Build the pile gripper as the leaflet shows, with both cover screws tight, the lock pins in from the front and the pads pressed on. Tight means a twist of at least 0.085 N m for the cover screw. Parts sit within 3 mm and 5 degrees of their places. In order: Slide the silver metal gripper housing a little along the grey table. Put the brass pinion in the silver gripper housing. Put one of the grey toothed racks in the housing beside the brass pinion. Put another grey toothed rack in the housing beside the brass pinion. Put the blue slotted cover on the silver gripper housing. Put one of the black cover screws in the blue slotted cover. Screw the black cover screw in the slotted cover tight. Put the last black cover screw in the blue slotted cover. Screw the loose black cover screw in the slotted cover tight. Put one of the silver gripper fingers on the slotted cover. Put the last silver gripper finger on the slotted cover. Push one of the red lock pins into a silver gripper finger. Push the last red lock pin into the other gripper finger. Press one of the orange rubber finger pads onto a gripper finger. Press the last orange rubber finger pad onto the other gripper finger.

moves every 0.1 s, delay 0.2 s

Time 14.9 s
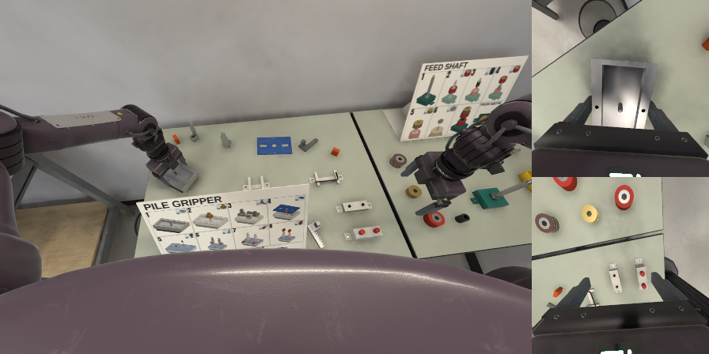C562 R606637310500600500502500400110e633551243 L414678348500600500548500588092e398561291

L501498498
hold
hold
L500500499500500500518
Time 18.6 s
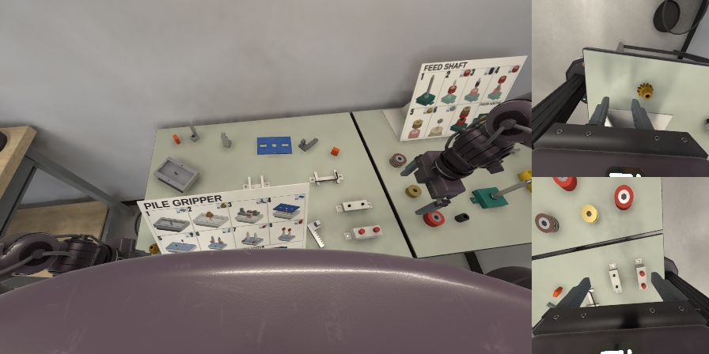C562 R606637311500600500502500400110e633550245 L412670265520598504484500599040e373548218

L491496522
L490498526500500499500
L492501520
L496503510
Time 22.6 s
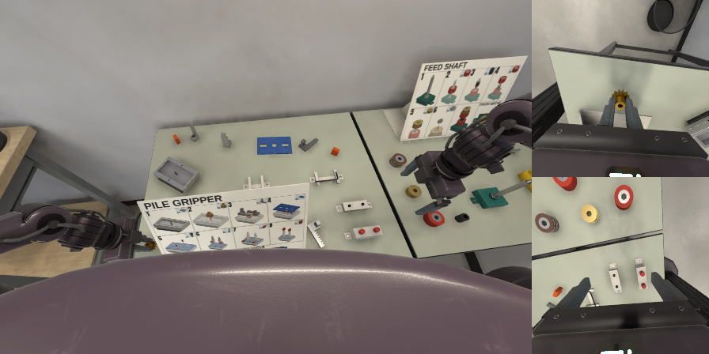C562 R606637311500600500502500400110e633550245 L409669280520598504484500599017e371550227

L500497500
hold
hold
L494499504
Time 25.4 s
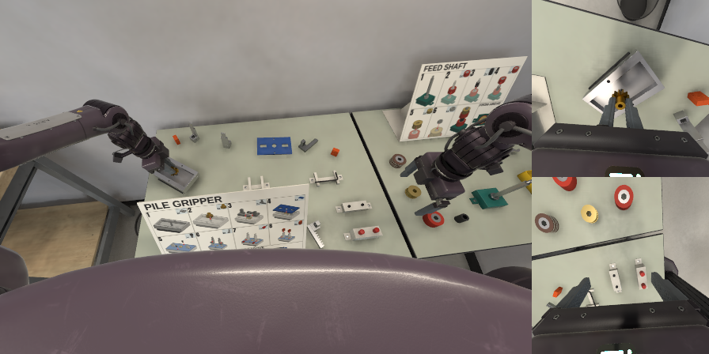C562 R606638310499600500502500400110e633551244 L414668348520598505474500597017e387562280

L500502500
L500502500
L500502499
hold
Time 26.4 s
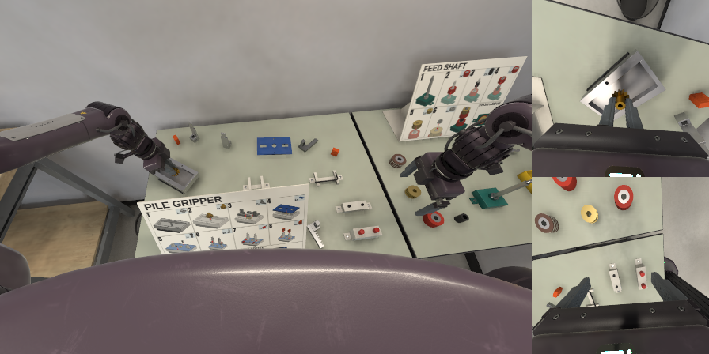C562 R606638310499600500502500400110e633551244 L414670348520598505474500597017e387563281

L499506498
L499505498
L499504498
hold
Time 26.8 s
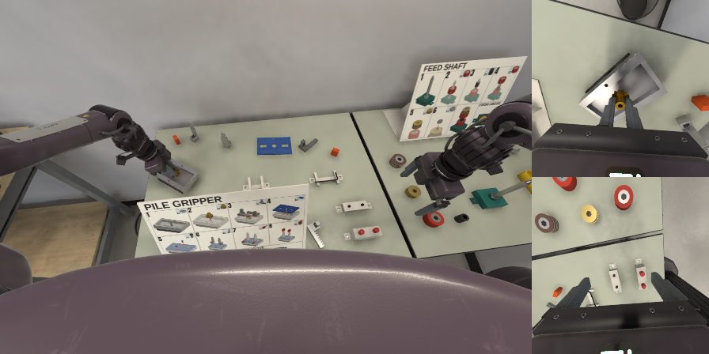C562 R606638310499600500502500400110e633551244 L414673348520598506474500597017e388564281

hold
hold
L499499499500500500516
hold
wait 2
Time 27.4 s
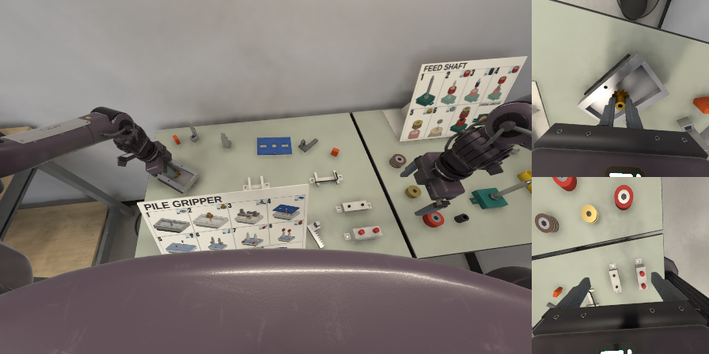C562 R606638310499600500502500400110e633551244 L414674348520598506474500597017e388565281

hold
hold
hold
hold
L501492499
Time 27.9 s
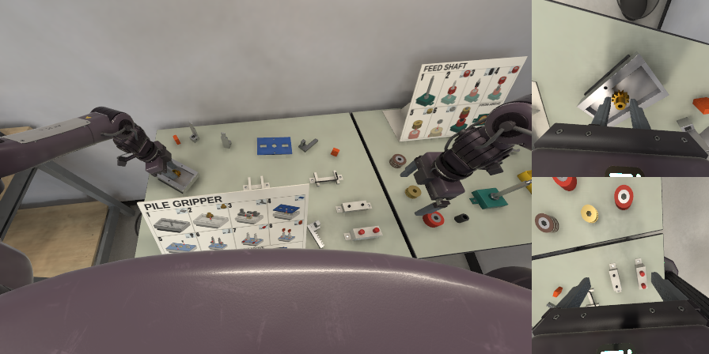C562 R606638310499600500502500400110e633551244 L414674348520598505474500597033e388565282

L501483498
L500472498
L499463498e493481496
L498457499e493479496
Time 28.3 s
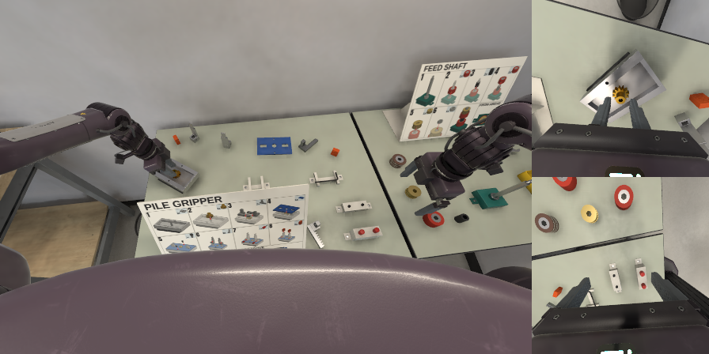C562 R606638310499600500502500400110e633551244 L414667347520598506474500597033e386562279

L498458500e495483494
L499467499e497489496
L500479499
L500490499
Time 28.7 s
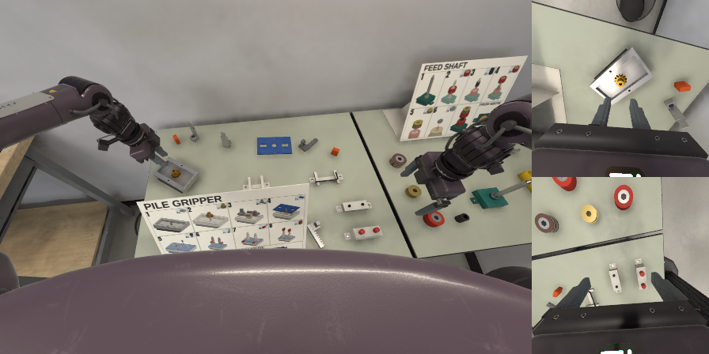C562 R606638310499600500502500400110e633551244 L413650348520598506474499597033e383554276

hold
hold
hold
B502498496
B506492484
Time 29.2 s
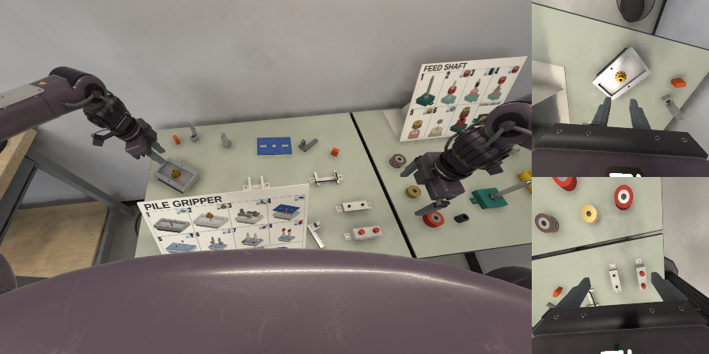C562 R606638310500600500502500400110e633551244 L413647348520598506474500597033e383553276

B512484468
R504502501500501500500 B518475452
B523469441
B525465434
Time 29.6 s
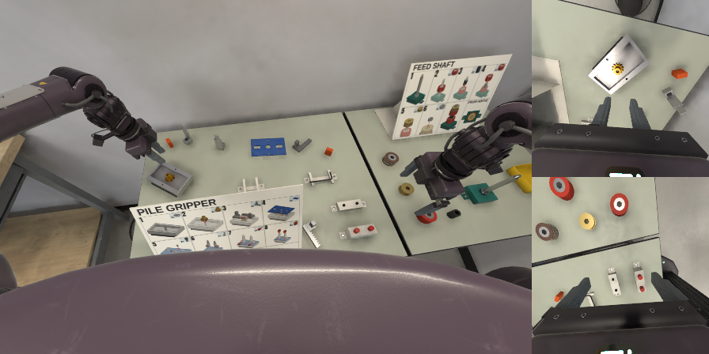C562 R607637311500600500502500400110e637550245 L414648348521598506474500597033e388553282

B525465433
L499498496 B523467437
B520471444
R497497496 B516478456
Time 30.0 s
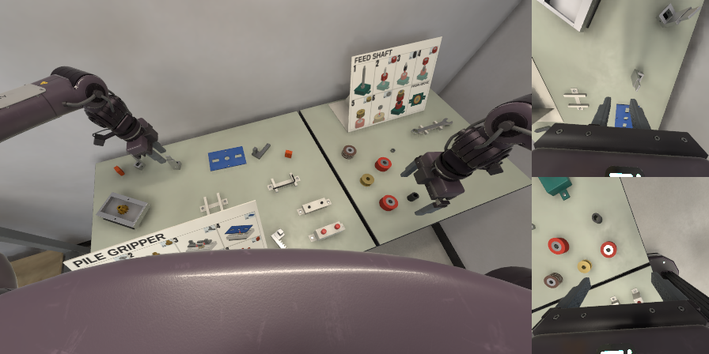C562 R606638310500600499501499400110e634551241 L413648347520598505474500597033e385553278

B511486472
B504494489
hold
hold
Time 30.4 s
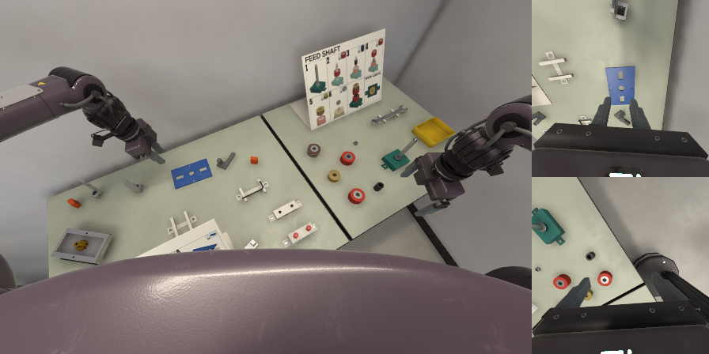C562 R605638310499600500501500400110e631551243 L412647347519598505474500597033e381553275

hold
hold
hold
hold
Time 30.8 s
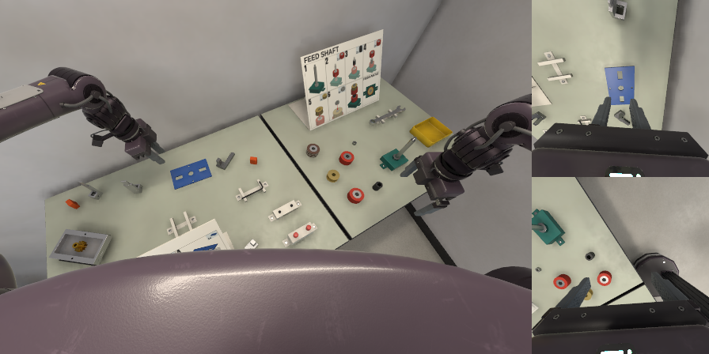C562 R606638311500600500501500400110e634551245 L414647348520598506474500597033e383553277

hold
hold
hold
L506499501500503501505
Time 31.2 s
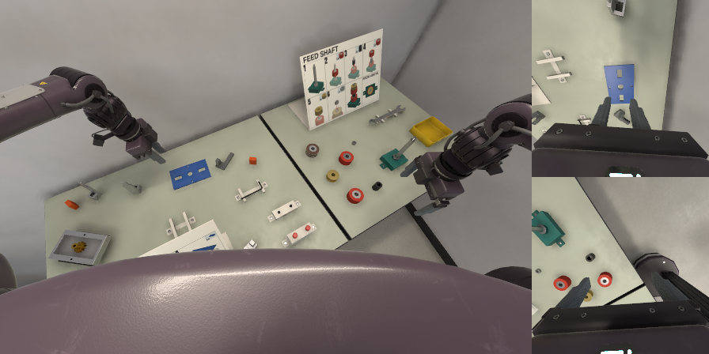C562 R606638310500600500501500400110e633551244 L413647348520598505474500597033e382553276

L515501504501507502500
L528507508502513504500
L538514511502518506500
L544517514501521508500
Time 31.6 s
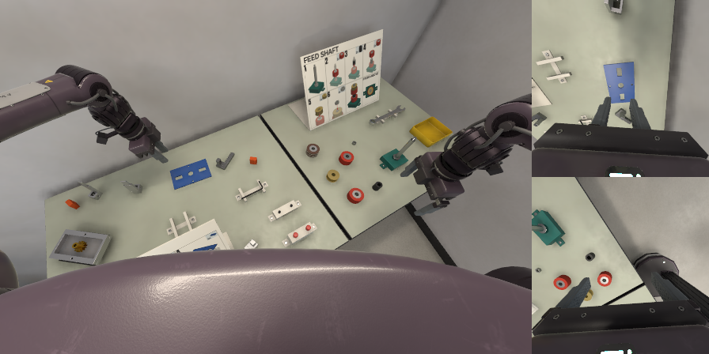C562 R606638310500600500501500400110e633550245 L418648349518598505482498598038e386553281

L545518515501522508500
L544520513501522507500
L539522511500521507500e547508531
L532521509500518505500e544509526
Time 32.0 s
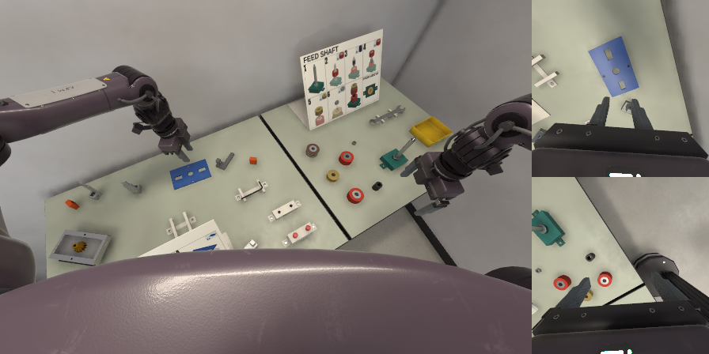C562 R606638310500600500501500400110e633551244 L437656356508600502514497599038e402557296

L524519507500514504500e537509517
L514516503500509503500
L506511501501505501500
L501505499501502500500
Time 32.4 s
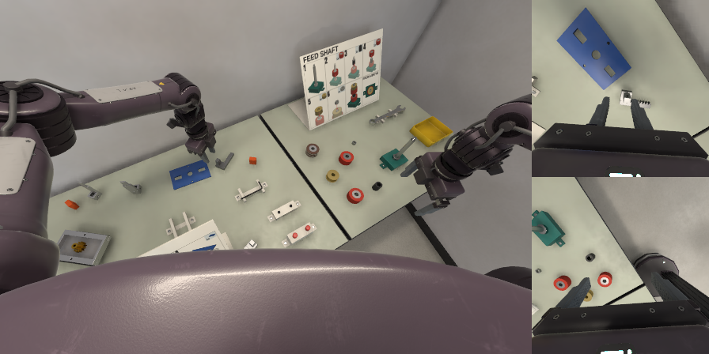C562 R606638310500600500501500400110e632551244 L450665360501600500539500592038e417560304

hold
L499499499500500500500
hold
hold
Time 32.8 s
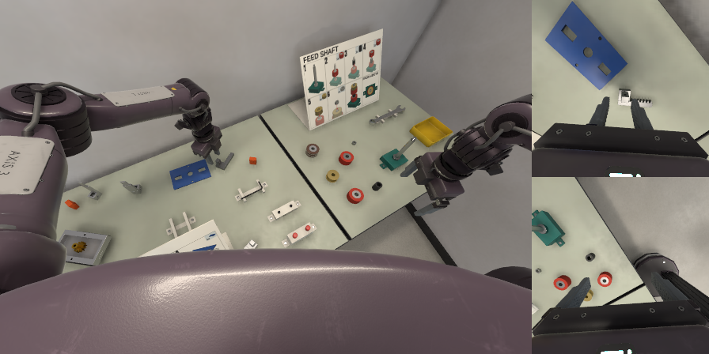C562 R606638310500600500501500400110e633551244 L451668360500600500541499591038e418561304

L502500501
L505500503500499500500
L505501503
L504501502500499500500
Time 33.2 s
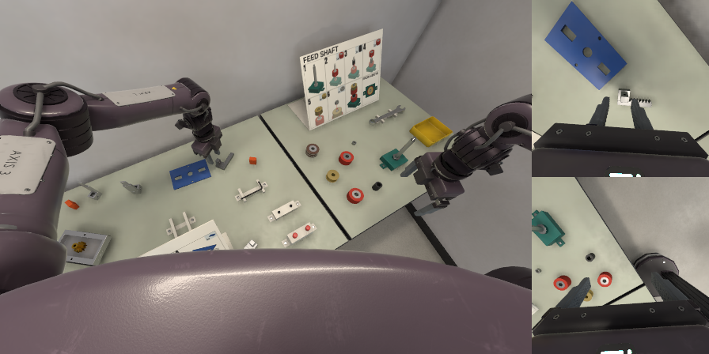C562 R606638310500600500501500400110e633551244 L452668361500600500541500591038e420561305

L502501500500499500500
hold
L498499499
hold
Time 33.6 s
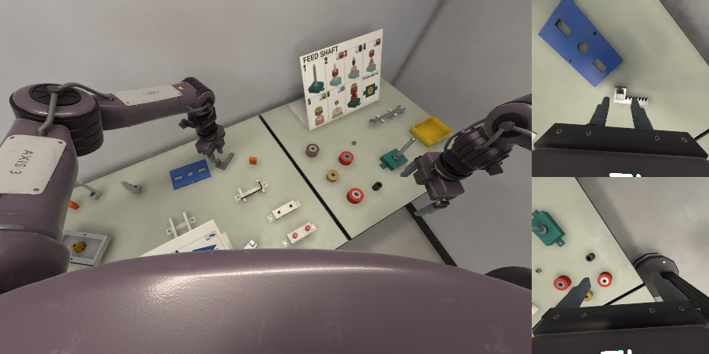C562 R606638310500600500501500400110e632551244 L454669362500600500540500592038e421562305

hold
hold
L499503499
L498507500
L498509499500501500500
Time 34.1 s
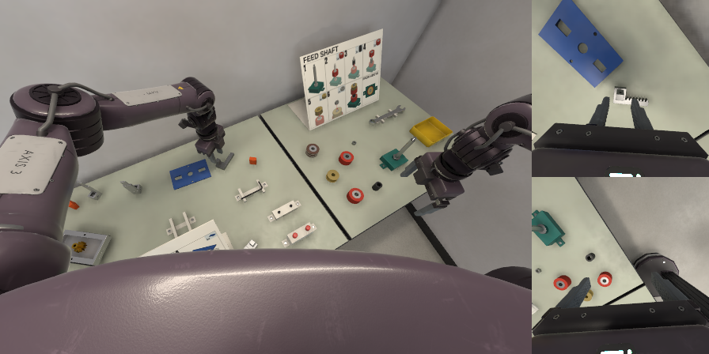C562 R606638310500600500501500400110e632551244 L453669362500600500540500592038e422562305

L498510499
L499513499
L499514500
L499512498
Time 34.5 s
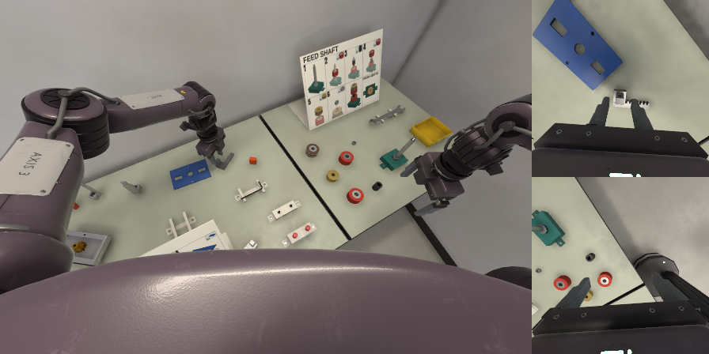C562 R606638310500600500501500400110e632551244 L453673362500600500540500591038e424566305

L500509498
hold
hold
hold
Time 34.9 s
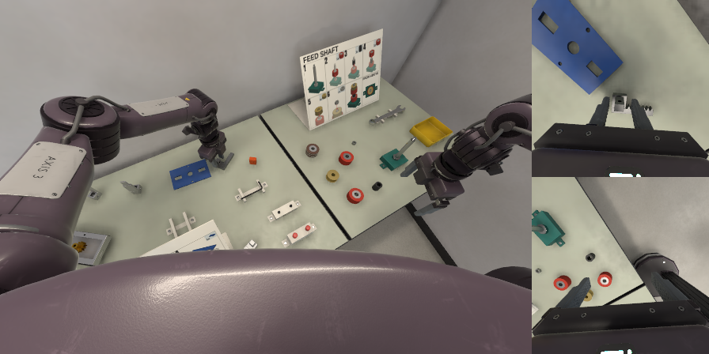C562 R606638310500600500501500400110e632551244 L453678362500600500540500591038e426568305

L499499499500500500462
hold
hold
hold
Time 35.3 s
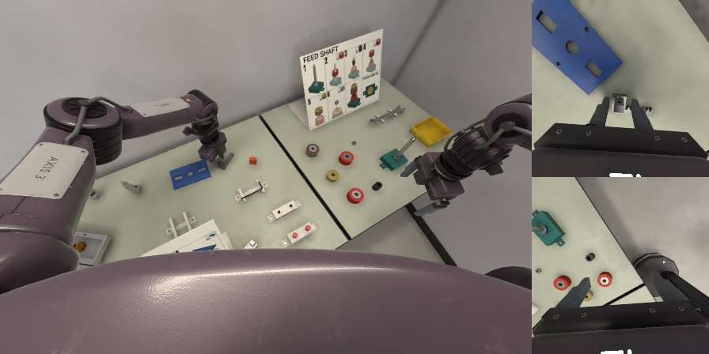C562 R606638310500600500501500400110e632551244 L453678363500600500541500591038e426568305

hold
hold
L499499498
L499494498
L499488497
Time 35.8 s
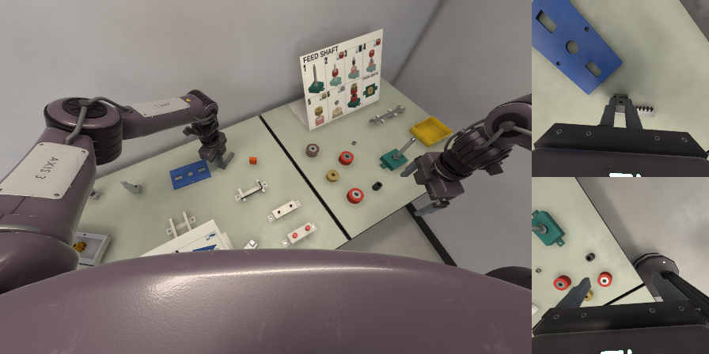C562 R606638310500600500501500400110e632551244 L453678363500600500541500591016e426568305

L499481498
L499476498
L499477499
L500483498
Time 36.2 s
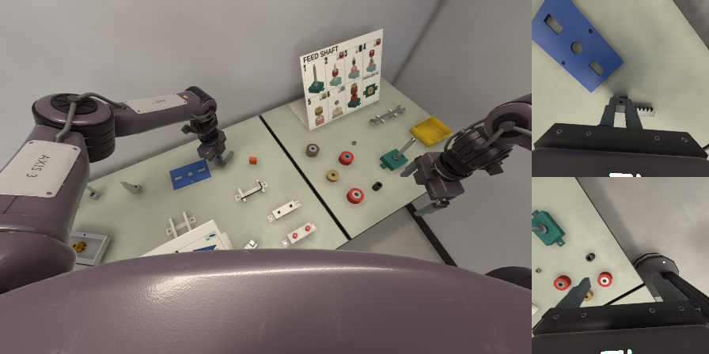C562 R606638310500600500501500400110e633551244 L453673362500600500541500591016e422564305

L499491498
hold
hold
hold
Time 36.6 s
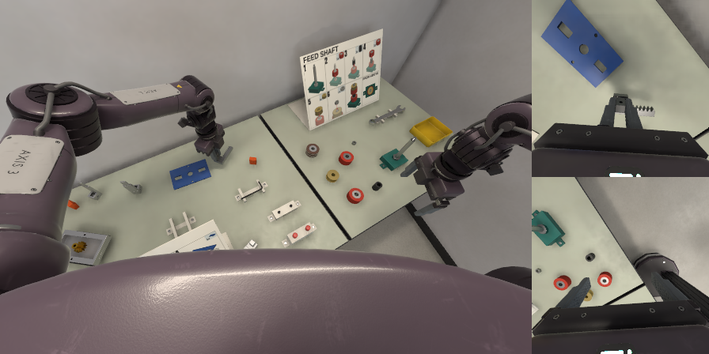C562 R606638310500600500501500400110e632551244 L453667362500600500541500591016e421562305

L493496494501496499500
L485493487501492499500
L473490477500486500500
L463488468499480500500e460491481
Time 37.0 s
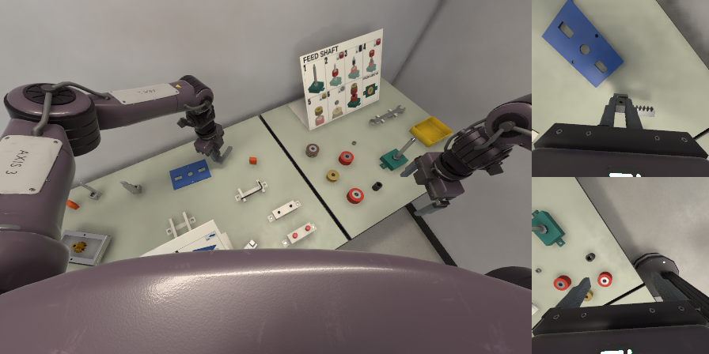C562 R606638310500600500501500400110e632551244 L451666360500600501537499593016e415561303

L457487461500477499500
L456487456500476499500
L457486456500476500500
L458486458499476500500
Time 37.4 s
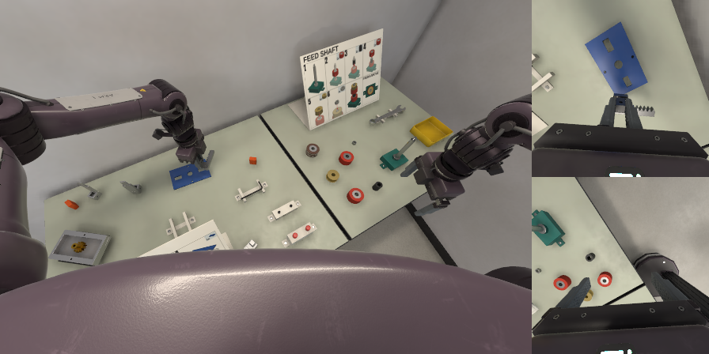C562 R606638310500600500501500400110e633551244 L435661346500600501507499600016e394557289

L458489458499476500500
L458491458500476500500
L457492457500476500500
L457493457500476500500
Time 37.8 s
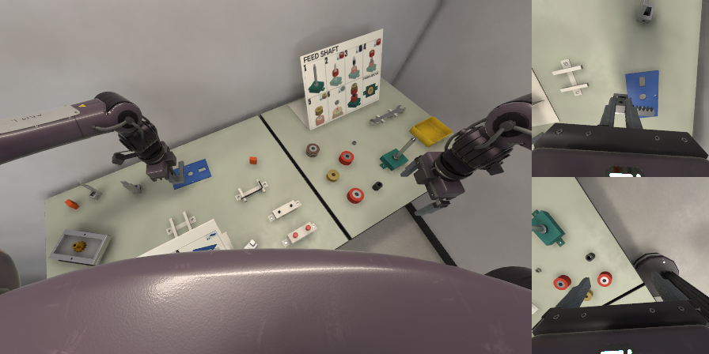C562 R606638310500600500501500400110e633551244 L417656328500600501470499595016e379555269

L457494458500476500500
L457494458500476500500
L455496458500476500500
L454498457500476500500
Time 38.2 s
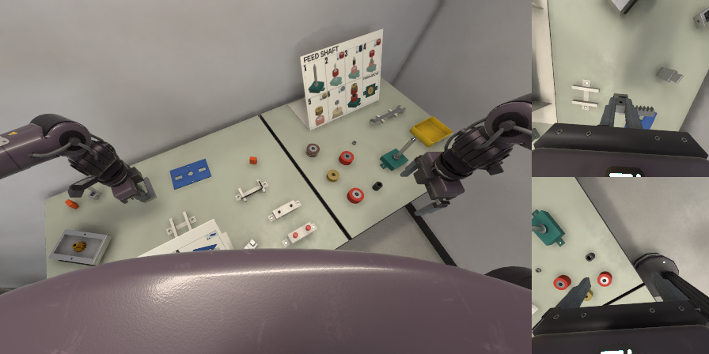C562 R606638310500600500501500400110e633550245 L398654310500600501437499578016e371553245

L453501456500476500500
Re500498502 L454504457500476500500e504498457
L456512460500476500500e506500467
L459520463500477500500e504500479
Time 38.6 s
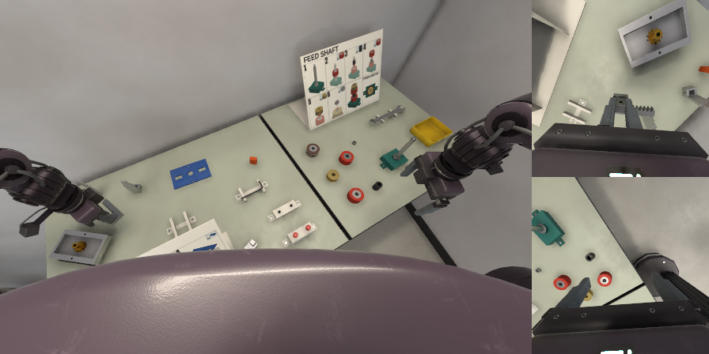C562 R606638311500600500501500400110e633550245 L378654291500600500413500550016e372551223

L469526472500481500500e503500494
L480527482500485501500e500501504
L490520492500489501500e499502508
L497511496500493500500
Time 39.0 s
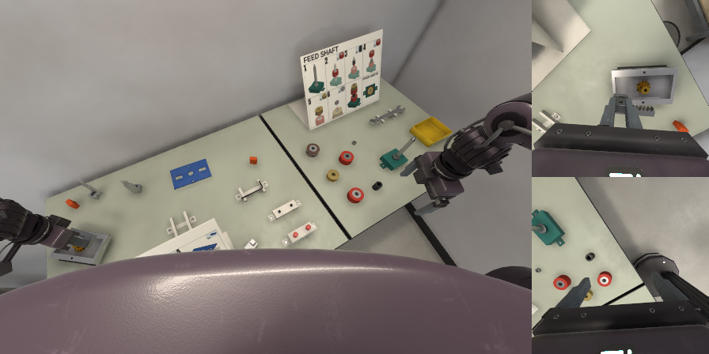C562 R606638311500600500501500400110e633550246 L362664277500600500402500520016e373551219

L500505498
L500502498
hold
hold
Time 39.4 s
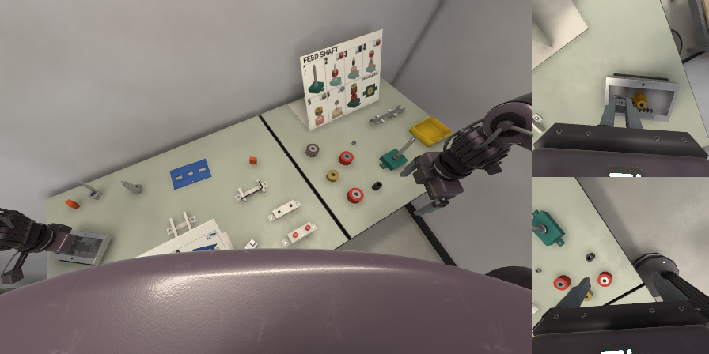C562 R606638311500600500501500400110e633550245 L360669276500600500401500512016e372552220

L502498499496500501500
L503499500492500502500
L503499502492500502500
L503498502495501501500
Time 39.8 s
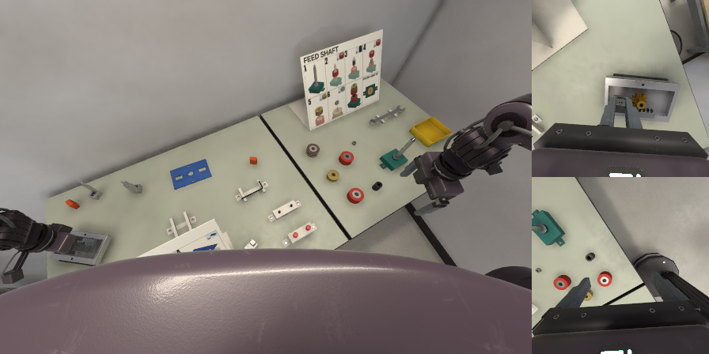C562 R606638311500600500501500400110e633550246 L361669276499600496401500512016e372552224

L502500500498501500500
L501503498
L501502499
L501500501
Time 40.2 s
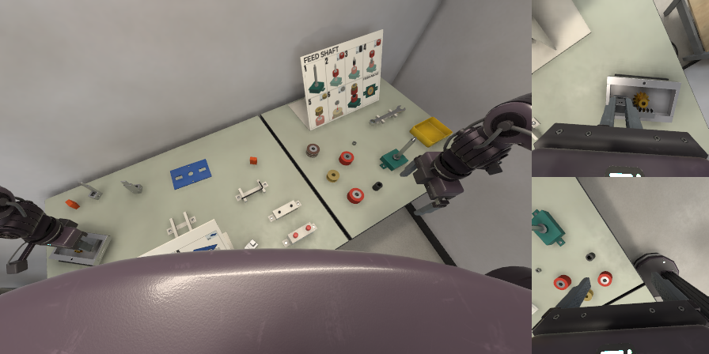C562 R606638311500600500501500400110e633550245 L362670276498599489401500512016e371552228

L501499502
L501499501
L501501500
L500503499
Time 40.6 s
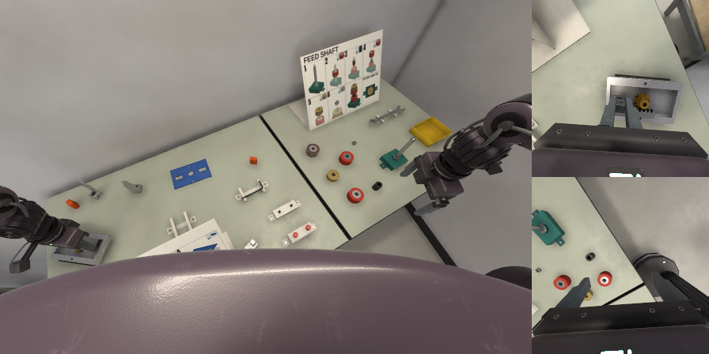C562 R606638311500600500501500400110e633550245 L362670277498599489401500512016e371552229

L500502499
hold
L501499499
hold
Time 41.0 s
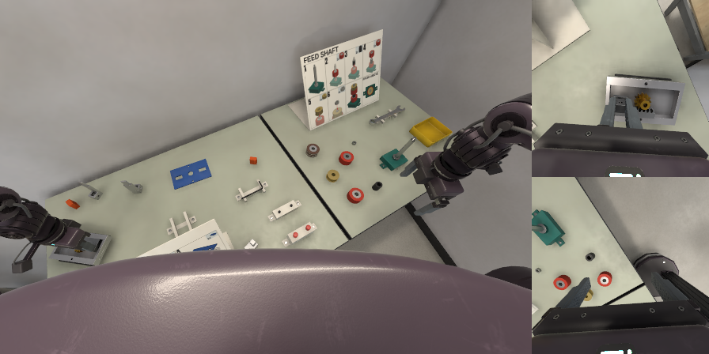C562 R606638311500600500501500400110e633550245 L362672277498599489401500512016e371553230

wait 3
L501498500
hold
hold
L502500499
L502502499
L502503499
L501502499
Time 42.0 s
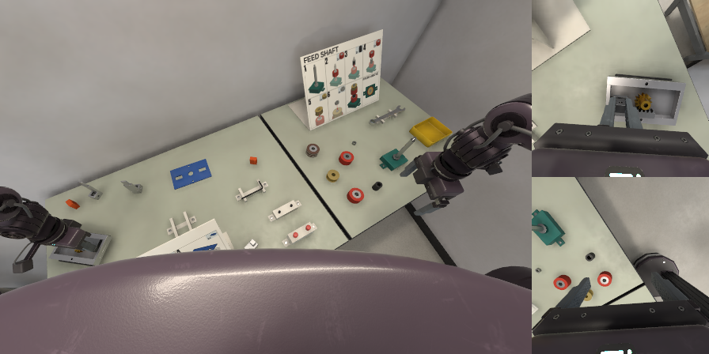C562 R606638311500600500501500400110e633550245 L362672277498599489401500512016e371553231

hold
L501499499
hold
hold
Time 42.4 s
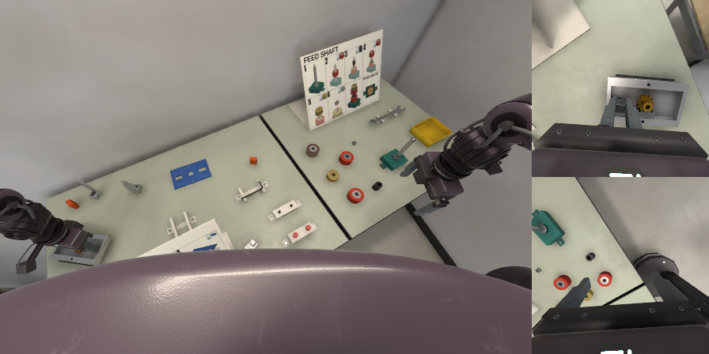C562 R606638311500600500501500400110e633550245 L362673277498599489401500512016e371553231

L501499499500500500517
hold
hold
hold
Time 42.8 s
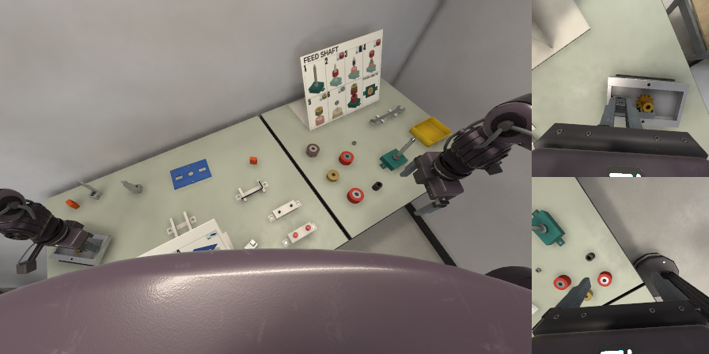C562 R606638311500600500501500400110e633550245 L363673277498599489401500512016e371553231

hold
hold
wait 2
L500495499
L500490499
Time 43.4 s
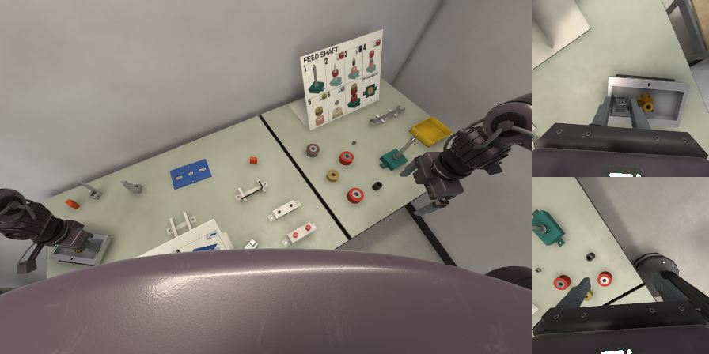C562 R606638311500600500501500400110e633550245 L363673277498599489401500512033e371553231

L501486499
L502484500500501500506
L506487510500510499500
L512491521499520498500
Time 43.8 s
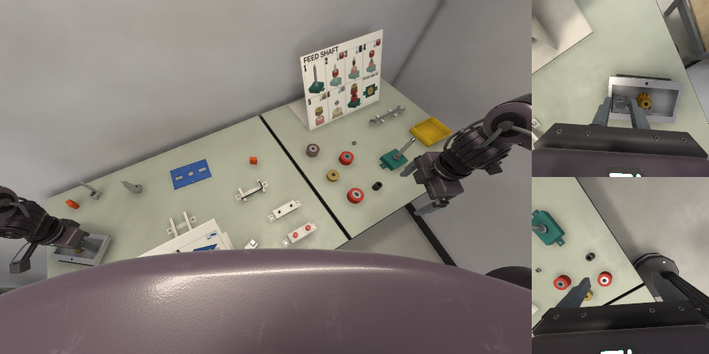C562 R606638311500600500501500400110e633550245 L363668277498599489401500513033e371552227

L526493527498530498500
L538493529499537497500
L546494525499539497500
L550496519498539497500
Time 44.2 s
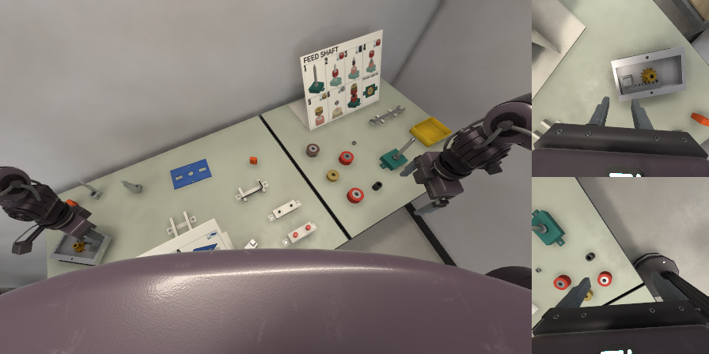C562 R606638311500600500501500400110e633550245 L373665288497599489415504553039e371553236

L552497514498539497500
L552499510498539496500
L552500508497538496500e507501538
L552500508497538497500
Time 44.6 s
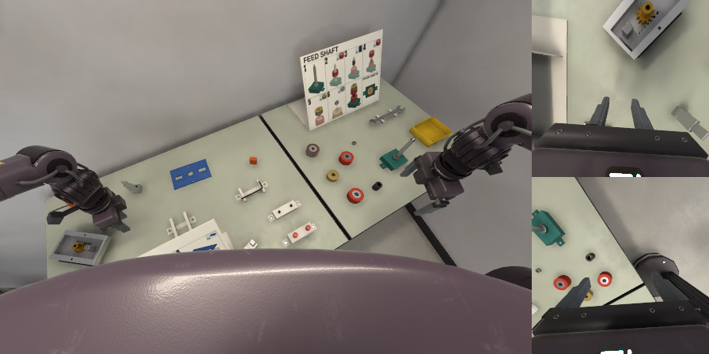C562 R606638311500600500501500400110e633550245 L395664296495599488460509591039e372554248

L550499507498539496500
L550500504497539496500
L551499503497539496500
L552499503496538496500
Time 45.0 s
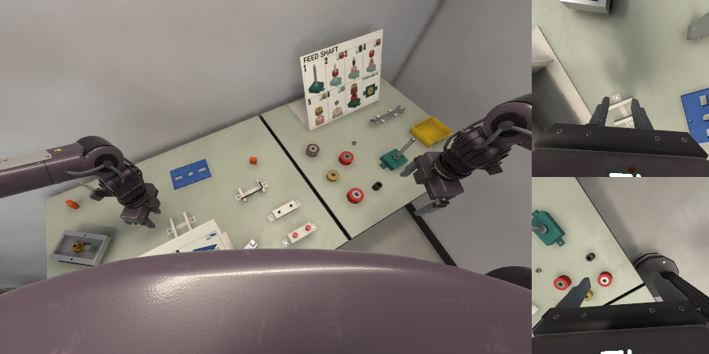C562 R606638311500600500501500400110e633550245 L418664299493599487519514597039e377556265

L551500503496538496500e529503545
L551500502496539495500e534501544
L552500500496539495500
L553500497496538495500
